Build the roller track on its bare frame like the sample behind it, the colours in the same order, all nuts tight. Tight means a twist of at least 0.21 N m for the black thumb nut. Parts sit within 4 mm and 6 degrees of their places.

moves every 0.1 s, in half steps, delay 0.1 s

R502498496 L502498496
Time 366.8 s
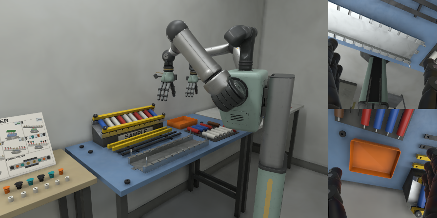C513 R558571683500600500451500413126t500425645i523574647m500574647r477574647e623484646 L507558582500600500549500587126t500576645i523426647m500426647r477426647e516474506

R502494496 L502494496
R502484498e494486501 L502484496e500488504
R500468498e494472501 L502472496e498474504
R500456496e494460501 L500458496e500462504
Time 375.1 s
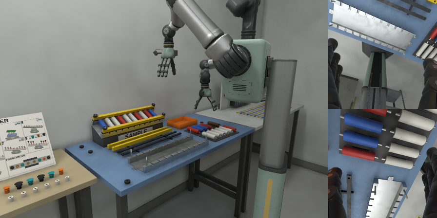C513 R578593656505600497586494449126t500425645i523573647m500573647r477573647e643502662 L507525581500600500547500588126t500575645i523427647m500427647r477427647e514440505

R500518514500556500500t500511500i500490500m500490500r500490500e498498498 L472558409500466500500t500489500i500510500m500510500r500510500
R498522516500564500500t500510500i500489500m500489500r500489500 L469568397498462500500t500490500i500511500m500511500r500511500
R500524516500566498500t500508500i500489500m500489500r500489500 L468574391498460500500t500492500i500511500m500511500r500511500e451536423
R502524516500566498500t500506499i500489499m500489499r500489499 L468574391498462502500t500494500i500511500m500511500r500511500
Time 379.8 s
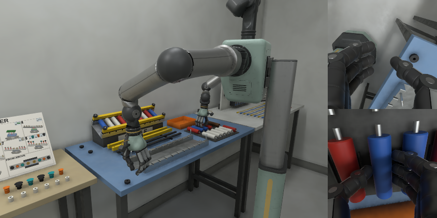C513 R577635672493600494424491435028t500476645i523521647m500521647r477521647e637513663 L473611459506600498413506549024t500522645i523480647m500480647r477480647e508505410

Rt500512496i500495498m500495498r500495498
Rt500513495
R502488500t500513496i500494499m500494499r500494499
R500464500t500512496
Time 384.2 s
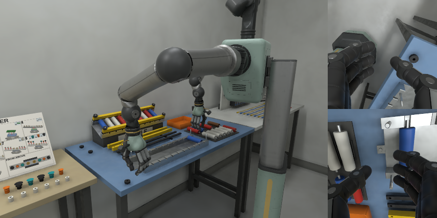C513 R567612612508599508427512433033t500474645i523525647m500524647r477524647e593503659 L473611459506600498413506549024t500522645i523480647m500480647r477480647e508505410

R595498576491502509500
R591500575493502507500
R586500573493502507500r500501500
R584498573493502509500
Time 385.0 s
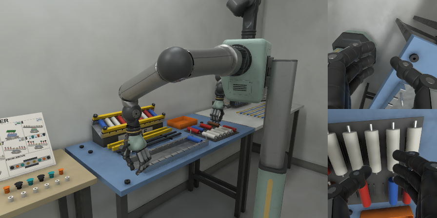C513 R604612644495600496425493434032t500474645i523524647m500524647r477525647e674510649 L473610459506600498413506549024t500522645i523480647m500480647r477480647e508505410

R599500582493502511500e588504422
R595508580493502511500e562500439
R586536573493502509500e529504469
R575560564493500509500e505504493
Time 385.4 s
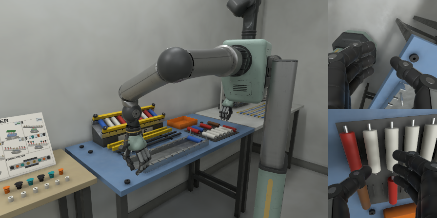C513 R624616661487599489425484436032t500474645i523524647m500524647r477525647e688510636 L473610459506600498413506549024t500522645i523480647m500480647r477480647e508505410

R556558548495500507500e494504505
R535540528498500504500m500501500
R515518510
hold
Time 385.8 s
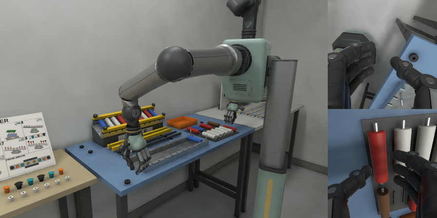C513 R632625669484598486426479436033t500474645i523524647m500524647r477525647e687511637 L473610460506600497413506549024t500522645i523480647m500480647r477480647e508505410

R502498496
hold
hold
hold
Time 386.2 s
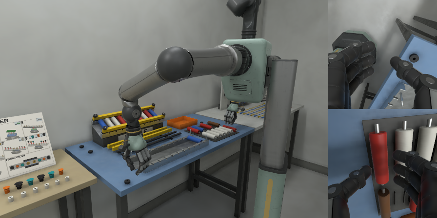C513 R632625669484598487426479436033t500474645i523524647m500525647r477525647e687511637 L473610459506600498413506549024t500522645i523480647m500480647r477480647e508505410

R500500500
hold
hold
R500508498
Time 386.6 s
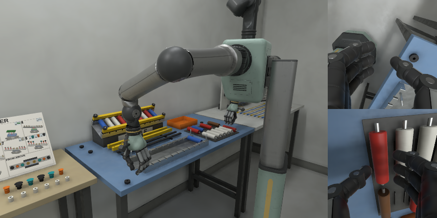C513 R631625669484598487426479436033t500474645i523524647m500525647r477525647e687511637 L473610459506600498413506549024t500522645i523480647m500480647r477480647e508505410

R500518498
R498532496498500500500
R495540494e469492534
R497534494e471486529
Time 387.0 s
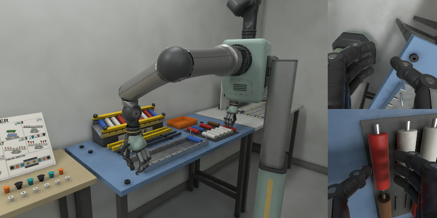C513 R631632669484598486426479437033t500474645i523524647m500525647r477525647e683510641 L473610459506600498413506549024t500522645i523480647m500480647r477480647e508505410

R499522494t500501500i500498500m500498500r500498500e482494518
R498510498t500505500i500495500m500495500r500495500e487492511
Ri500495500e493494507
R500500498t500505500i500495500m500495500r500495500
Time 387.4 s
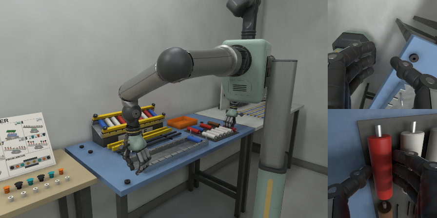C513 R630635668484598486426479437029t500476645i523522647m500522647r477522647e679509644 L473610459506600498413506549024t500522645i523480647m500480647r477480647e508505410

Rt500502499i500498499m500499499r500499499
Rt500507498i500496499m500497499r500497499
Rt500512496i500494498m500495498r500495498
Rt500514495i500493498m500494498r500494498
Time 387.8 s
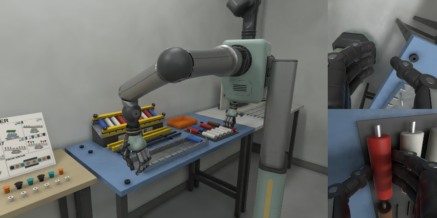C513 R630635668484598486426479437028t500476645i523521647m500522646r477522646e679509644 L473610459506600498413506549024t500522645i523480647m500480647r477480647e508505410

R502496498m500493498r500493498
R500474496i500492498
R493448493
R480426480502500498500
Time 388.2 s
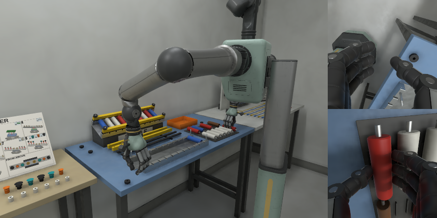C513 R629630667484598486426479437027t500477645i523521647m500521646r477521646e682508642 L473610460506600497413506549024t500522645i523480647m500480647r477480647e508505410

R464414466504500496500
R446424452505498493500
R431440439505498491500
R422466432507498491500
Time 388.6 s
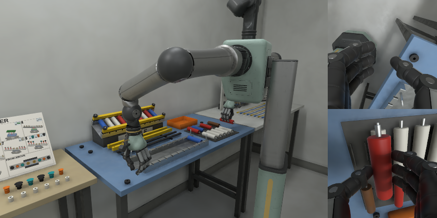C513 R619614657488599490425485435027t500477645i523521647m500521646r477521646e685505639 L473610459506600498413506549024t500522645i523480647m500480647r477480647e508505410

R418488430507498491500
R416498427507498491500
R415500425505500491500
R418498427505500491500
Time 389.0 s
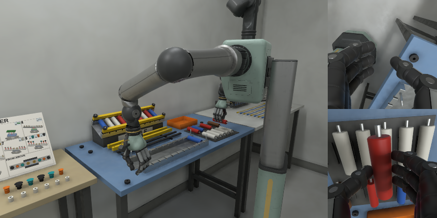C513 R601613642495600495425493434027t500477645i523521647m500521646r477521646e669507652 L473610460506600497413506549024t500522645i523480647m500480647r477480647e508505410

R415496425507498493500
R415496425507498493500e339508558
R415498423507498491500e312500547
R416496429507500491500
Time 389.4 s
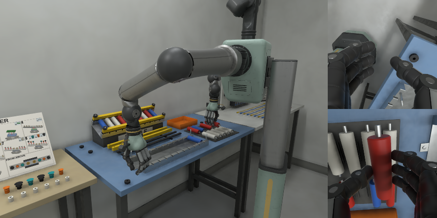C513 R583613626501600501426502433027t500477644i523521647m500521646r477521646e635508664 L473610459506600497413506549024t500522645i523480647m500480647r477480647e508505410

R415498425507500491500
R413498425507498491500e306500477
R413500423507498491500e302476453
R416504427507500493500e324478435
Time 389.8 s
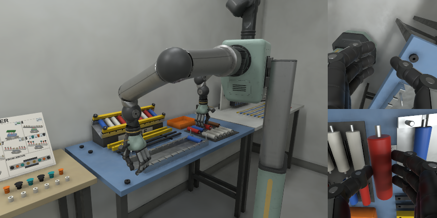C513 R564613610508599507427511433027t500477644i523521647m500521646r477521646e593507659 L473611459506600498413506549024t500522645i523480647m500480647r477480647e508505409

R422512428507498493500e349490424
R431536435505498493500e372508417
R440556444505498493500e397530419
R455556457504500496500
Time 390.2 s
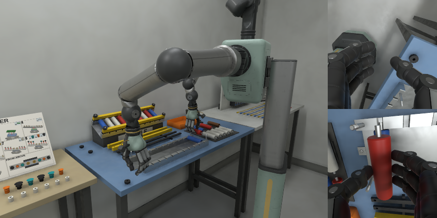C513 R548620596514598512428519433027t500477644i523521647m500521646r477521646e565509642 L473611459506600498413506549024t500522645i523480647m500480647r477480647e508505409

R468540469504500498500
R484520486
hold
R502498502
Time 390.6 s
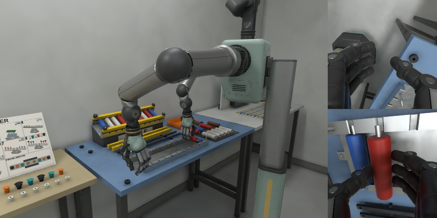C513 R544626592516598514429521433027t500477644i523521647m500521646r477521646e559514635 L473611459506600498413506549024t500522645i523480647m500480647r477480647e508505409

R502498502
R502500500
R502512500
R504526502t500509497i500494498m500495499r500495499
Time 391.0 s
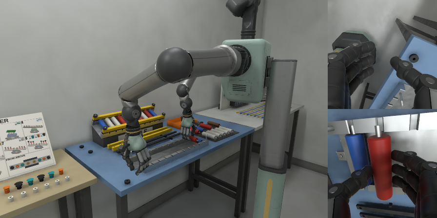C513 R544627592515598514429521433027t500477644i523521647m500521646r477521646e559515635 L473611459506600498413506549024t500522645i523480647m500480647r477480647e508505409

R504528502500502502500t500503499i500498499m500498499r500498499
R504524502t500499500i500501500m500501500r500501500
R502512500
R500500498i500501500m500502500r500502500
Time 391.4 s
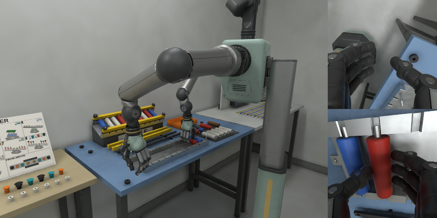C513 R544632592515598514428520434029t500475645i523522647m500522646r477522646e559518634 L473611459506600498413506549024t500522645i523480647m500480647r477480647e508505409

R500476498t500499500i500502500r500502500
R504450504498500502500t500497500i500504500m500504500r500504500
R529420523496500504500i500505500e535442544
R555404544495500507500t500499500i500502500m500501500r500501500e568426571
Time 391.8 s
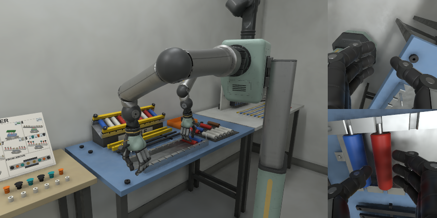C513 R545622593513598513428518433034t500473645i523525647m500525646r477525646e562511639 L472611459506600498413506549024t500522645i523480647m500480647r477480647e508505409

R577426564493500507500r500499500e602442587
R591462577491502509500t500501500i500499500e630468586
R596488584491502509500e658484581
R595496582489502509500i500499500e679498569
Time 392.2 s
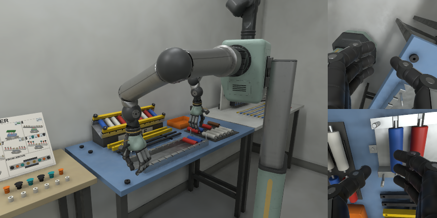C513 R563612609506600506426509433034t500473645i523525647m500525646r477525646e590502658 L473611459506600498413506549024t500522645i523480647m500480647r477480647e508505409

R593498578491502509500e690502548
R593498574493502509500e696504523
R591498575493500509500
R591500575493500509500
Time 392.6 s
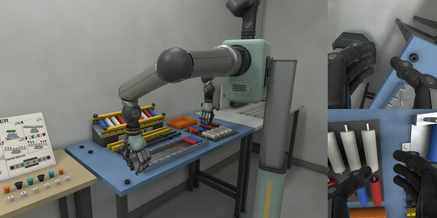C513 R581612626500600500425499433034t500474645i523525647m500525646r477524646e634504664 L473611459506600498413506549024t500522645i523480647m500480647r477480647e508505409

R590500573491502509500
R588500573491502509500
R590500573493502509500e642514422
R595504576493502509500e616506419
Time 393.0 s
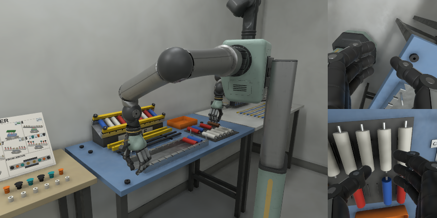C513 R600612642492599493425489435034t500474645i523525647m500525646r477524646e672509650 L473610459506600498413506549024t500522645i523480647m500480647r477480647e508505410

R595518578493500509500
R584548573493500511500
R573564562495500509500
R553554544497502506500
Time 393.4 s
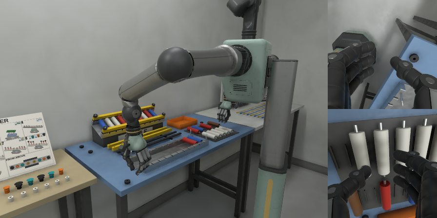C513 R618620657485598487426480436034t500474645i523525647m500525646r477524646e684509640 L473610459506600498413506549024t500522645i523480647m500480647r477480647e508505410

R531532527e500504500
R513514511500500502500e502506498
R504502500
hold
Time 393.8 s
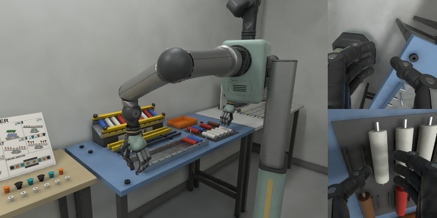C513 R622625661483598486426478437034t500474645i523525647m500525646r477524646e684510640 L473610460506600498413506549024t500522645i523480647m500480647r477480647e508505410

hold
hold
R500508500500500498500
R500518498e482494518
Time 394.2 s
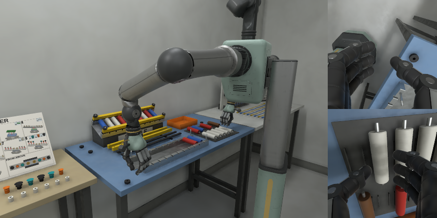C513 R622626661484598486426479437034t500474645i523525647m500525646r477524646e684510640 L473610459506600498413506549024t500522645i523480647m500480647r477480647e508505410

R500530496e475488525
R499540494e465488532
R497536494
R498524496
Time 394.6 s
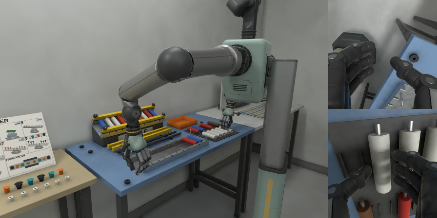C513 R621633660485598486426479437034t500474645i523525647m500525646r477524646e678508646 L473610459506600498413506549024t500522645i523480647m500480647r477480647e508505410

hold
R502502498
hold
Rt500501500i500498500m500499500r500499500
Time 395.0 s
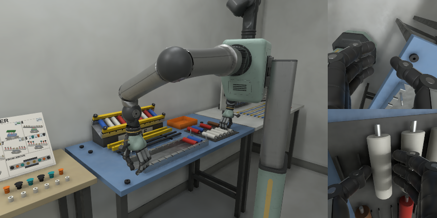C513 R621635660484598486426479437034t500474645i523525647m500525646r477524646e676508647 L473610459506600498413506549024t500522645i523480647m500480647r477480647e508505410

Rt500505500i500495500m500496500r500496500
Ri500495500e495492507
Ri500495500m500496500r500496500
R502500498t500499500i500499500m500496500r500501500
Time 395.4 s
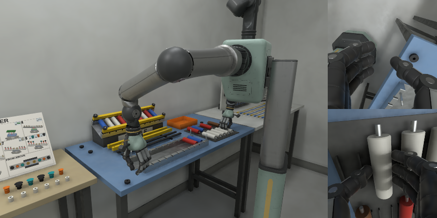C513 R621635660484598486426479437028t500476645i523522647m500522646r477522646e676507647 L473611459506600498413506549024t500522645i523480647m500480647r477480647e508505410

Rt500504499i500498499m500499500r500499500
Rt500509497i500496498m500498499r500497499
Rt500514495i500493498m500496498r500494498
Rt500514495m500494498r500494498
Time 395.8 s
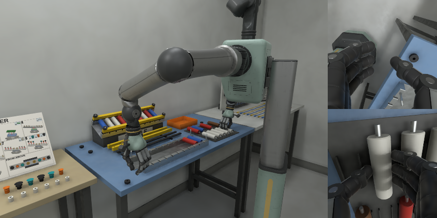C513 R621635660484598486426479437026t500477644i523521647m500521646r477521646e676507647 L473610459506600498413506549024t500522645i523480647m500480647r477480647e508505410

Rt500513496r500494498
R500496498i500492498
R500474496t500512496
R495448494
R482424482502500498500
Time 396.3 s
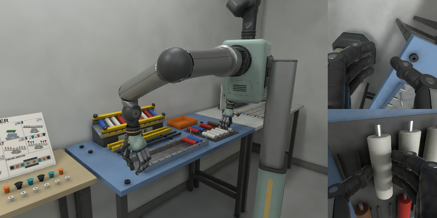C513 R620630660484598486426479437026t500477644i523521647m500521646r477521646e679506645 L473610460506600497413506549024t500522645i523480647m500480647r477480647e508505410

R466412467504500496500
R446420452505498493500
R433440441507498491500
R422466434507498491500
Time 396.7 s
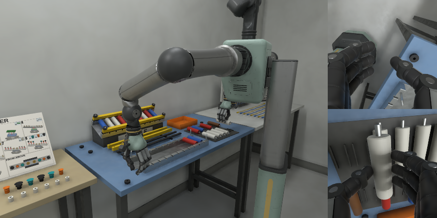C513 R610614650489599490425485435026t500477644i523521647m500521646r477521646e680504644 L473610459506600498413506549024t500522645i523480647m500480647r477480647e508505410

R416486431507498491500
R416496429505498491500
R418498427505500491500
R419498424507500491500e354518562
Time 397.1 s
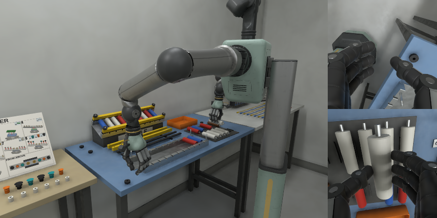C513 R592612635496600495425493434026t500477644i523521647m500521646r477521646e659508657 L473611460506600497413506549024t500522645i523480647m500480647r477480647e508505410

R417496423507498491500e331512553
R413496425507498491500e311508535
R413498425507498491500e308508515
R415498423507498493500e306502489
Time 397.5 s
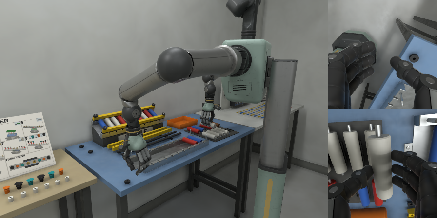C513 R574612619502600501426502433026t500477644i523521647m500521646r477521646e620510664 L473611459506600498413506549024t500522645i523480647m500480647r477480647e508505410

R417500421507500493500e305486467
R419500424507500491500e313472446
R420498426507498491500e331474428
R420502428507498491500e354482419
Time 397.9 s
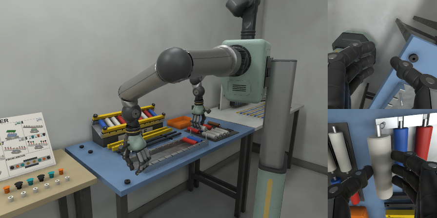C513 R556612603509599507427511433026t500477644i523521647m500521646r477521646e581506653 L473611459506600498413506549024t500522645i523480647m500480647r477480647e508505409

R420512428507498493500e365486406
R429536435505498493500e391508407
R437556440505498493500
R455556455
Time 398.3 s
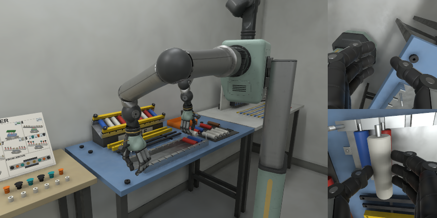C513 R541618590514598512428518433026t500477644i523521647m500521646r477521646e561505638 L473611459506600498413506549024t500522645i523480647m500480647r477480647e508505409

R468544467502500498500
R484524484502500500500
hold
hold
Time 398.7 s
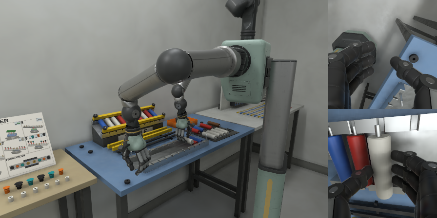C513 R535626583516598514429521433026t500477644i523521647m500521646r477521646e552513626 L473611459506600498413506549024t500522645i523480647m500480647r477480647e508505409

hold
hold
hold
R504498502
hold
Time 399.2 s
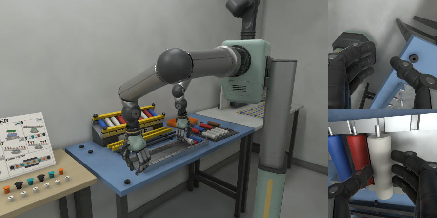C513 R535626583516598514429521433026t500477644i523521647m500521646r477521646e552513626 L473611459506600498413506549024t500522645i523480647m500480647r477480647e508505409

hold
R504498502
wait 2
R502512502
R502526502502502500500t500509497i500495498m500496499r500495499
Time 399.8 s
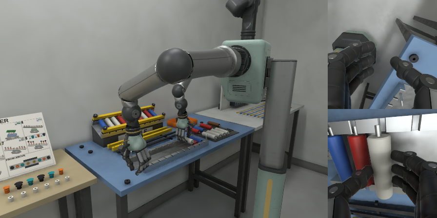C513 R535626584515598514429521433026t500477644i523521647m500521646r477521646e552514626 L473611459506600498413506549024t500522645i523480647m500480647r477480647e508505409

R502532502t500503500i500498500m500498500r500498500
R500526500t500499500i500501500m500501500r500501500
R500516498
R500500500t500499500i500501500m500501500r500501500
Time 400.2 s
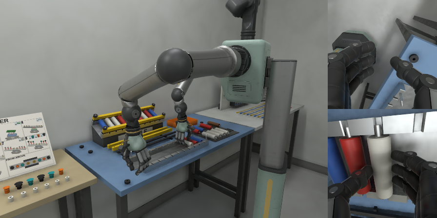C513 R535632584516598515429522433028t500476645i523522647m500522646r477522646e551518625 L473611459506600498413506549024t500522645i523480647m500480647r477480647e508505409

R500474504i500501500m500502500r500502500
R503446512498502502500t500497500i500503500m500503500r500503500e506458517
R514418537i500505500m500504500r500504500
R529406563498500502500t500499500i500502500m500501500r500501500
